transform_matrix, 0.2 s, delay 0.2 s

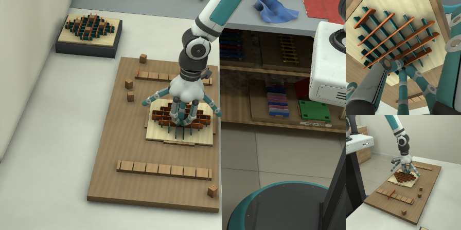R 501 224 64, 6 7 -100, -21 98 6, 10, tips 0 -13 147, 111 -36 130, 8 10 147, -8 10 147, -110 -36 131. Camera 292 1443 1068, 15 -77 -63, -97 -25 7
matrix: -0.977 -0.205 0.062 0.501 -0.201 0.977 0.072 0.224 -0.075 0.058 -0.995 0.064; gripper: 0.010; thumb: 0.000 -0.013 0.147; index: 0.111 -0.036 0.130; middle: 0.008 0.010 0.147; ring: -0.008 0.010 0.147; little: -0.110 -0.036 0.131

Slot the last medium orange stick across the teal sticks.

matrix: -0.987 -0.149 0.060 0.502 -0.145 0.987 0.074 0.217 -0.070 0.065 -0.995 0.081; gripper: 0.008; thumb: 0.000 -0.012 0.147; index: 0.113 -0.037 0.130; middle: 0.007 0.010 0.147; little: -0.112 -0.036 0.130
